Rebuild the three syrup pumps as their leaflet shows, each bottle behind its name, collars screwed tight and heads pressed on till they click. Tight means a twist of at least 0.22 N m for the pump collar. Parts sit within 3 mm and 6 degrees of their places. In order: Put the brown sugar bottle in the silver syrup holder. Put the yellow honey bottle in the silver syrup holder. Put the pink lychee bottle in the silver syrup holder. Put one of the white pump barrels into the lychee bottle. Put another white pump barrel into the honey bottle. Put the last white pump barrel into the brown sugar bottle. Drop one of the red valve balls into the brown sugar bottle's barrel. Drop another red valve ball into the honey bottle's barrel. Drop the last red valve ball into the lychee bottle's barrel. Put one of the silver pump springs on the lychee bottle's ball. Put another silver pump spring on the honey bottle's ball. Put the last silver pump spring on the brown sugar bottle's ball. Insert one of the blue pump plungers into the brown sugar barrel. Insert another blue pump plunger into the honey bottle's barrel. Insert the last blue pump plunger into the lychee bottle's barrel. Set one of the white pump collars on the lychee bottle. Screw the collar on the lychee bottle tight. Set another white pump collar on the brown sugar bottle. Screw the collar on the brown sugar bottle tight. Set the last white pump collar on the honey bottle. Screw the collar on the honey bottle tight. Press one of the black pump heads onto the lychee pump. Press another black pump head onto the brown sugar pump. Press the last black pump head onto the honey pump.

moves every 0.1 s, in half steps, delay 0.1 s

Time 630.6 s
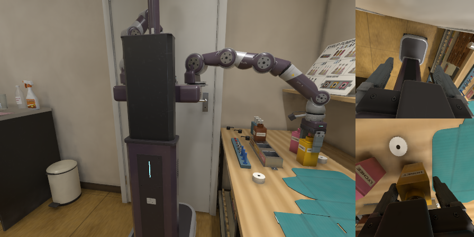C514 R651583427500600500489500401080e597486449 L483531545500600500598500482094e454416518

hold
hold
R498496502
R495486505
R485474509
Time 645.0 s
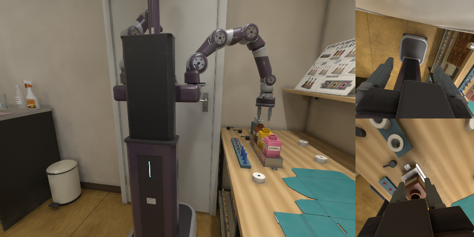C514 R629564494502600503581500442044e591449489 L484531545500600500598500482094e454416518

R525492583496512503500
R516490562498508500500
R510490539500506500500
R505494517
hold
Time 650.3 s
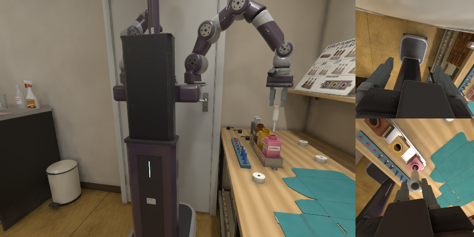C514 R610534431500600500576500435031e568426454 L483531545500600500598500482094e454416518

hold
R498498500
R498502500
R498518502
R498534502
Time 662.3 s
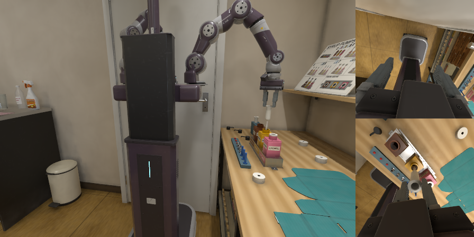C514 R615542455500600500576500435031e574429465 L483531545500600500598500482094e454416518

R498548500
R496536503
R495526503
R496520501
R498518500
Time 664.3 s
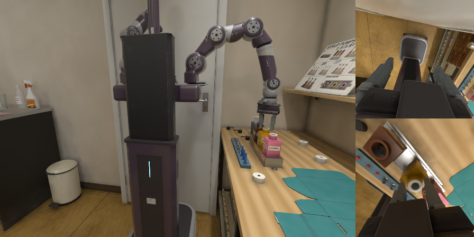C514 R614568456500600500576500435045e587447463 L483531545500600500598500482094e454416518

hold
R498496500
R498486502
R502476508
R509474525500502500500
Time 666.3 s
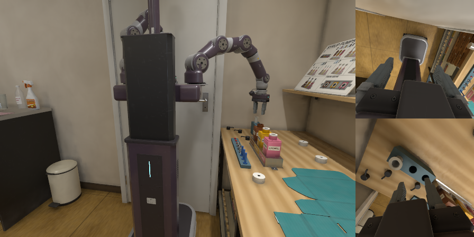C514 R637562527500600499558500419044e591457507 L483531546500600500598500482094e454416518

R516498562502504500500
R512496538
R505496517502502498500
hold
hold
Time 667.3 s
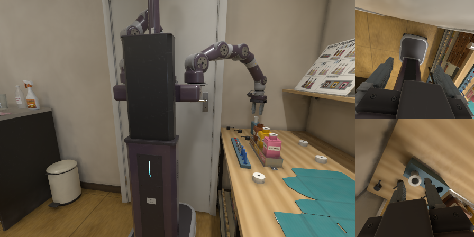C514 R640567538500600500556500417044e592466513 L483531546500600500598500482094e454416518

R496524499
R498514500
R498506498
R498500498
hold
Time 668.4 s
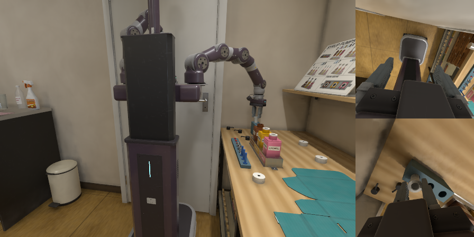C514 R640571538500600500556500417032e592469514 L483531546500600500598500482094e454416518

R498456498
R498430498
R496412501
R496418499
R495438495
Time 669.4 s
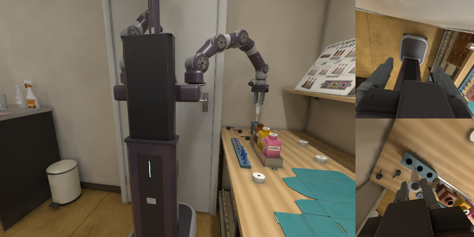C514 R635545526501600500556500417032e585444504 L484531546500600500598500482094e454416518

R465468407
R467468405
R467470407
R465470405
R463470405
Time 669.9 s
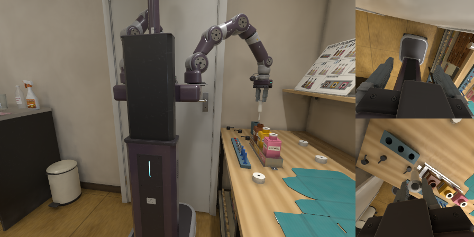C514 R627537500501600501556500417032e578431490 L484531546500600500598500482094e454416518

R464478409
R467486415
R475494434
R483502456
R492502479
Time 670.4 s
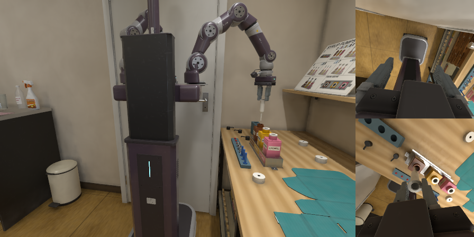C514 R619534481500600500556500417032e572425480 L483531545500600500598500482094e454416518

R497500495
R498498498500500500500
hold
R498498500
R498502500
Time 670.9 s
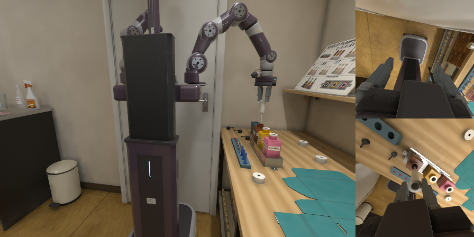C514 R619535480500600500556500417032e572425479 L483531545500600500598500482094e454416518

R498516500
R498534500
R498548500
R498554500
R498546500
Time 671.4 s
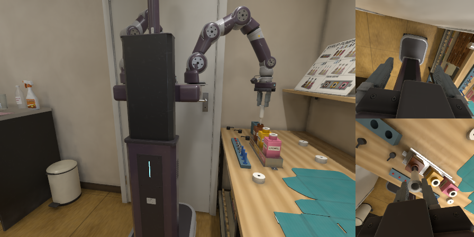C514 R619545480500600500556500417032e578431479 L483531545500600500598500482094e454416518

R498536500
R498526500
R496520499
R498516498
R498514500
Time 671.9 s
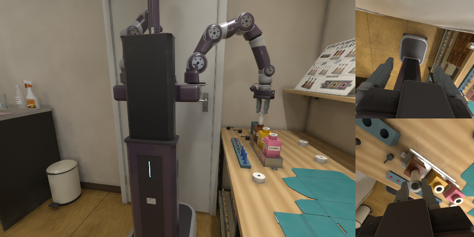C514 R619553480500600500556500417031e582437479 L483531545500600500598500482094e454416518

R498508500
hold
R498498500
hold
R498502500 L494500499
R498518500 L478500500
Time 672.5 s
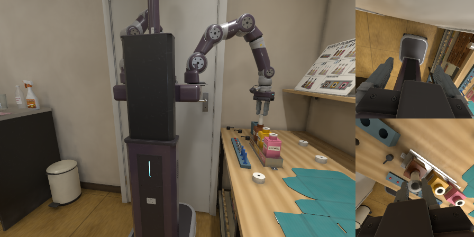C514 R619556480500600500556500417031e583438480 L482531545500600500598500482094e454416518

R498538500 L458500502
R498548498 L430500506
R496546499 L405500507
R496534499 L396500509
R498522498 L396500512
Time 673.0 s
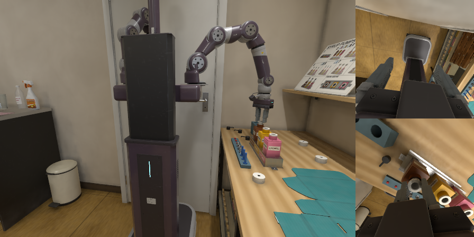C514 R619567480500600500556500417031e588447480 L463531547501600500598499482094e444414517

R498510498 L395500515
R498500500500500500514 L397500514
R498500500500500500513 L398498512
R500498500 L396498509
R500488500 L395498505
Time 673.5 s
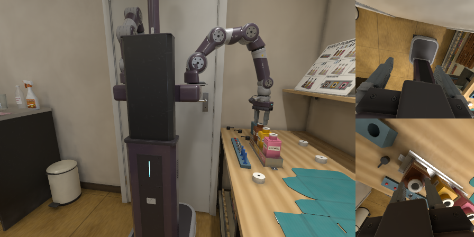C514 R619568480500600500556500417044e589448479 L436531551502600500598498482094e432413517

R501478504 L396498500
R507474523 L395498496
R515476546e506486531 L396500490e481500498
R522486569 L397500486
R523500587 L395500484
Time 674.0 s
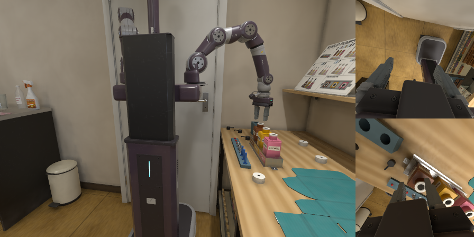C514 R622563489500600500556500417044e589445486 L408530549502600500598498481094e421414516

R518518592 L393502483
R512532589 L394502478
R511536586 L397502476
R509532578 L407500474
R507522558 L431500479
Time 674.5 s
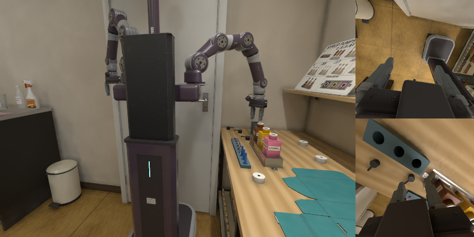C514 R627571514500600499556500417044e591455502 L381531543501600500598499482094e408416516

R507512535 L456500486
R505504517 L478498492
hold
L498500498
hold
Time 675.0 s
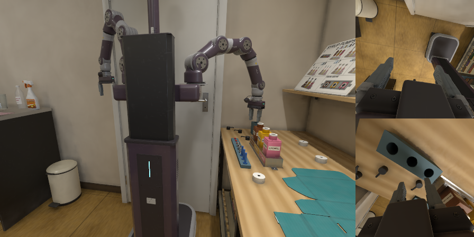C514 R628573519500600500556500417044e591458504 L375531541500600500598500482094e406417516

hold
hold
B498503500
B491512500
B482524500
B475534500
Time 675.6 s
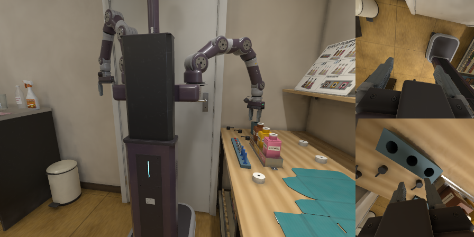C514 R625574517499600500556500417044e585457501 L372531540499600499598501481094e399417513

B470541499
B467545499
B468543500
B471538500
B478530500
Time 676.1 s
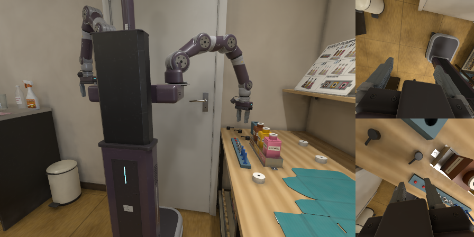C514 R598572504500600500556500417044e560458489 L344531527500600500598500481094e374417501

B486520500
B494508500
hold
hold
hold
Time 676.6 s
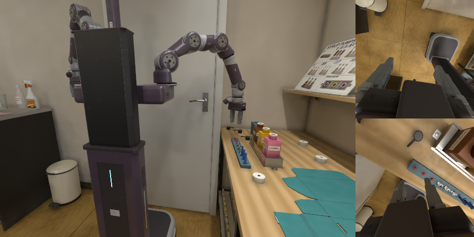C514 R591573500500600500556500417044e554458486 L338531523500600500598500481094e369417498

R496496499
hold
hold
hold
hold
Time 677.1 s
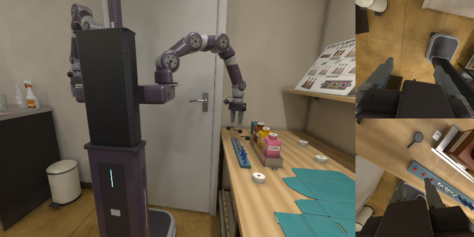C514 R590572500500600500556500417044e554458486 L338531523500600500598500481094e369417498

R500518498
R500536498500500500480
R502552498
R504558497
R502550500
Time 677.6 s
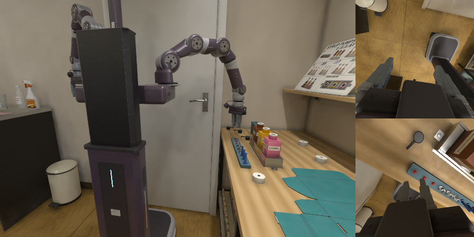C514 R591582500500600500556500417024e557467487 L338531524500600500598500481094e369417498

R502532500
R500516500
hold
hold
hold
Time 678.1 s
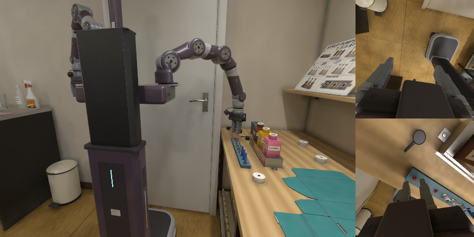C514 R591588500500600500556500417024e558472487 L338531524500600500598500481094e369417498

R498514498
R495532497
R496538499
R498536500
R498524500
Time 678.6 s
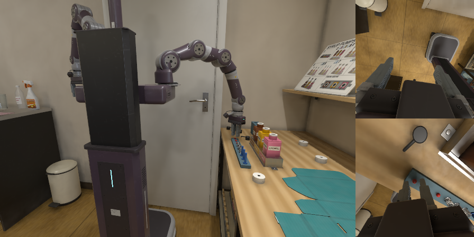C514 R591595500500600500556500417024e558479488 L338531524500600500598500481094e369417498

R498514498
R498506498
hold
hold
R498498498500500500483
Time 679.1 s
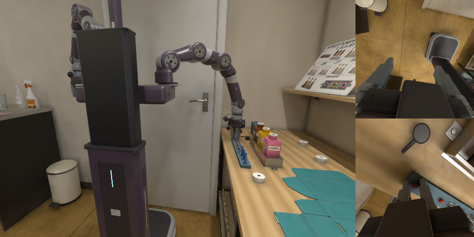C514 R591599500500600500556500417024e558481488 L338531524500600500598500481094e369417498

hold
hold
hold
R500494498
R500478498
R500460498
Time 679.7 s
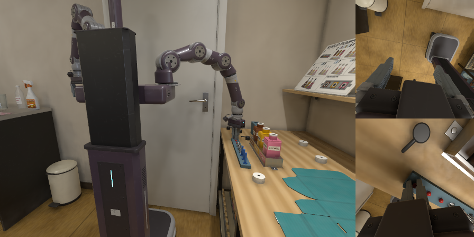C514 R591598500500600500556500417010e558479487 L338531524500600500598500481094e369417498

R507436495
R514418489
R523412481
R532414475
R542422467
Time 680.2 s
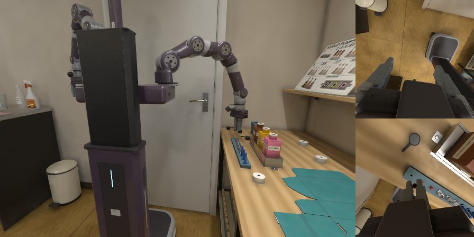C514 R595578497500600500556500417010e557462483 L338531524500600500598500481094e369417498

R551428461
R562442455
R570460451
R568478452
R559492458
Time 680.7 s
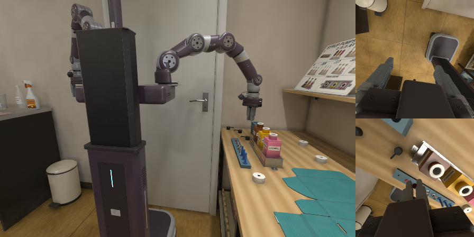C514 R611563485499600500556501417010e561462474 L338531524500600500598500481094e369417498

R537504472
R519510484
R507516495
R502516500
R498510500
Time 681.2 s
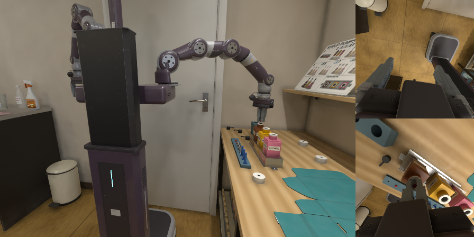C514 R619566480499600500556500417010e563469472 L338531523500600500598500481094e369417498

hold
hold
hold
hold
R498498498500500500514
R498498498500500500509
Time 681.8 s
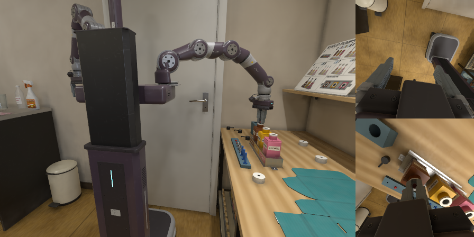C514 R619567480500600500556500417015e563469472 L338531524500600500598500481094e369417498

hold
hold
R498496500
R490490502
R480484504
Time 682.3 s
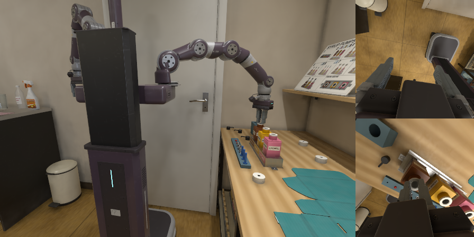C514 R618566480500600500556500417019e563468472 L338531523500600500598500481094e369417498

R460484512
R436492519500500500504
R425514523
R425538525500500500500
R436556525
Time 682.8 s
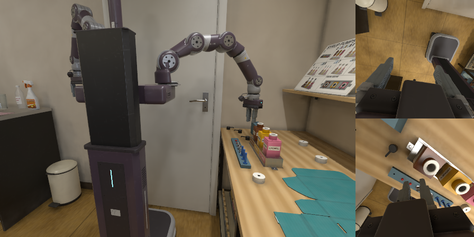C514 R602568485501600500556500417023e558458476 L338531523500600500598500481094e369417498

R447568521
R456572517
R462568514
R469548510
R479526506
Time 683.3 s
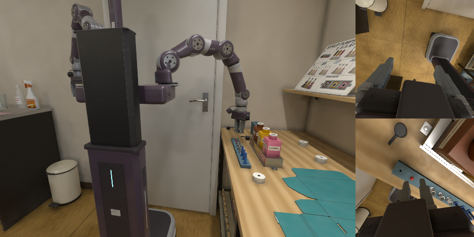C514 R591586490500600500556500417023e558468481 L338531524500600500598500481094e369417498

R489512504
R494502501
hold
hold
R498516498
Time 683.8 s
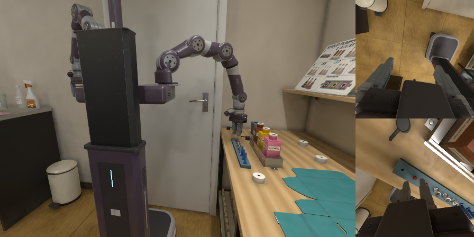C514 R589588491500600500556500417023e558469481 L338531524500600500598500481094e369417498

R498532498
R500538498
R500534498
R498526498
R498516500
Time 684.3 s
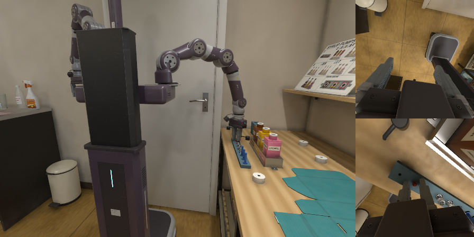C514 R589598490500600500556500417023e559478482 L338531524500600500598500481094e369417498

hold
R498500498
R498498498500500500483
hold
hold
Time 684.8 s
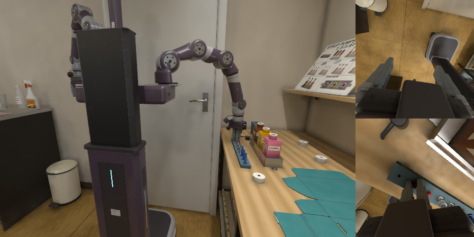C514 R589598490500600500556500417010e559479482 L338531524500600500598500481094e369417498

hold
R500496500
R500482498
R503466495
R511444485
R519426474
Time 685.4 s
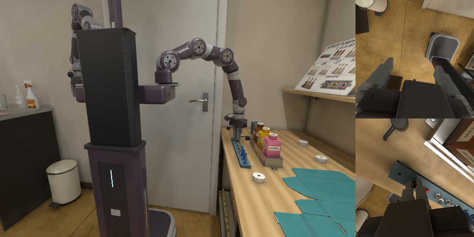C514 R590591489500600500556500417010e559472480 L338531524500600500598500481094e369417498

R527416462
R531416451
R537420442
R545426438
R550438433
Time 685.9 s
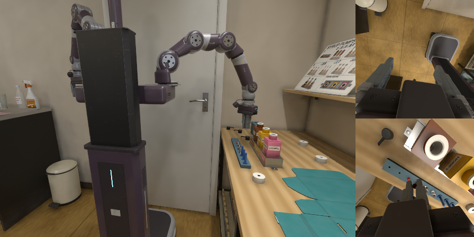C514 R600569476500600501556500417010e558457470 L338531523500600500598500481094e369417498

R551452427
R550468423
R548482425
R534498446
R520510469
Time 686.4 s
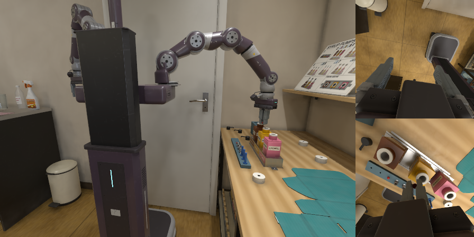C514 R613562457499600501556501417010e561460458 L338531523500600500598500481094e369417498

R508518488
R500520500
R496512503
hold
hold
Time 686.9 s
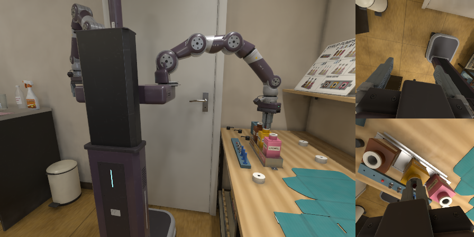C514 R614566455500600500556500417010e562463457 L338531523500600500598500481094e369417498

hold
R498498500500500500514
R498498500500500500510
hold
hold
R496494503
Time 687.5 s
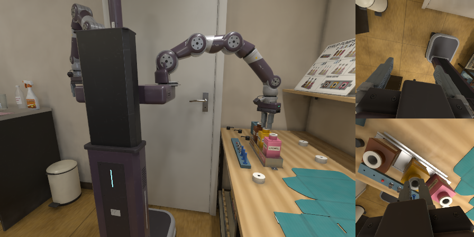C514 R614566455500600500556500417020e562463457 L338531523500600500598500481094e369417498

R489486508500498500500
R474486524500494500500
R456492543500492500500
R442506554500488500503
R436526560500484500500
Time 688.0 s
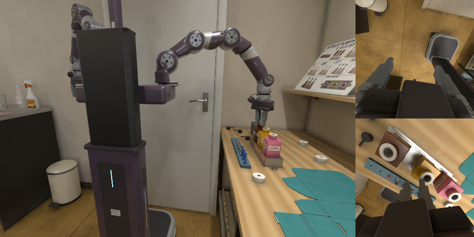C514 R605565464500600500562500421023e559456463 L338531523500600500598500481094e369417498

R442548554500482500500
R450568545500482500500
R454572538500484502500
R453570538502484502500
R460554534502488500500
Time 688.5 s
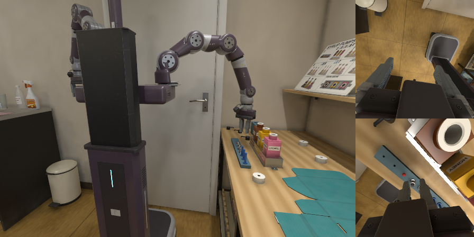C514 R591583477500600500574500432023e559464472 L338531523500600500598500481094e369417498

R470532524500494498500
R481514516
R491504506502498500500
hold
hold
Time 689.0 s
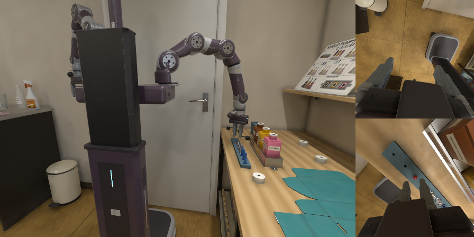C514 R587588481500600500576500435023e558467475 L338531524500600500598500481094e369417498

R500498500
R500508500
R498524500
R498536500
R500538500
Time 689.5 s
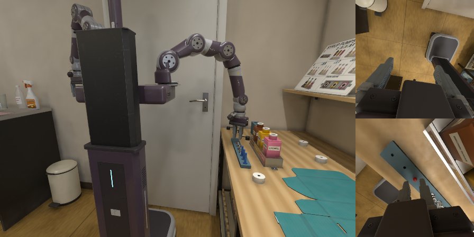C514 R587593481500600500576500435023e559472475 L338531524500600500598500481094e369417498

R502532500
R500522498
R500510498
hold
R498498500
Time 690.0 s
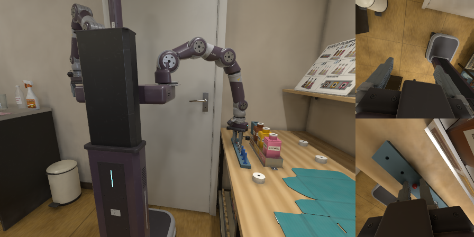C514 R587598481500600500576500435023e560477475 L338531524500600500598500481094e369417498

R498498500500500500484
hold
hold
hold
R498496498
R498478498
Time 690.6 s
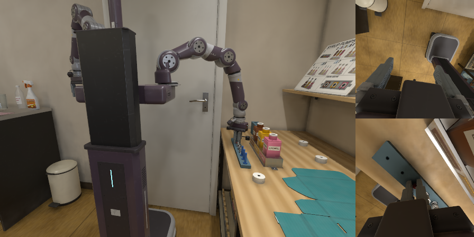C514 R587598481500600500576500435011e560477475 L338531524500600500598500481094e369417498

R499454496500500500490
R504428491
R511410484
R518408466
R527414450
